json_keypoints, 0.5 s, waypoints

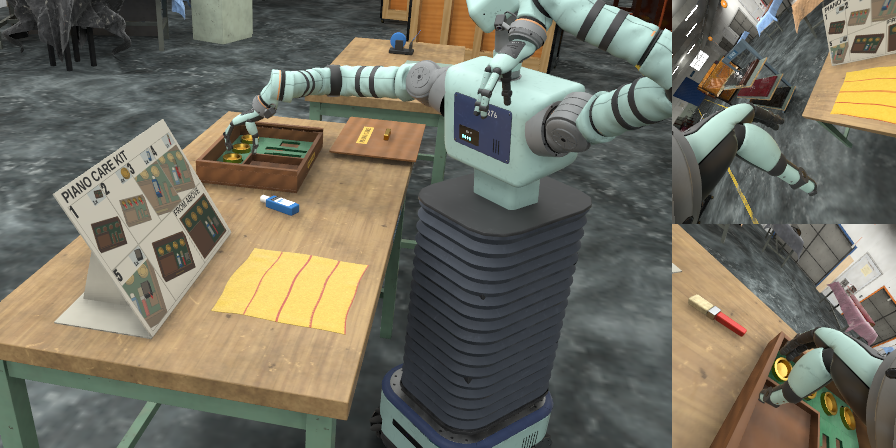R 524 -440 114, 7 2 -100, 65 -76 3, 56, tips 12 5 105, 18 73 105, 3 74 105. L 379 268 403, 1 -1 -100, -97 -26 -1, 81, tips 13 10 103, 18 -89 104, 3 -90 105. Base. Camera 1252 1041 725, -51 -73 -45, -83 56 4
{"right": {"points": [516.3, -442.8, 233.3, 499.7, -411.7, 112.6, 548.8, -469.2, 114.7], "thumb": [12.5, 5.1, 104.6], "index": [17.7, 73.0, 105.1], "middle": [3.2, 73.6, 105.1]}, "left": {"points": [377.8, 268.4, 522.7, 330.1, 254.6, 402.4, 427.2, 280.7, 403.0], "thumb": [12.7, 10.3, 103.3], "index": [17.8, -89.0, 104.3], "middle": [3.4, -89.5, 105.2]}, "base": [0.0, 0.0, 0.000]}

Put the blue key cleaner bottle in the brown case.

{"right": {"points": [511.2, -377.8, 236.6, 478.5, -364.8, 115.8, 551.4, -385.1, 117.6], "thumb": [12.5, 4.8, 104.6], "index": [18.4, 73.0, 105.1], "middle": [3.2, 73.4, 105.1]}, "left": {"points": [377.9, 268.4, 522.7, 330.2, 254.6, 402.4, 427.3, 280.7, 402.9]}, "base": [0.1, 0.1, 0.000]}
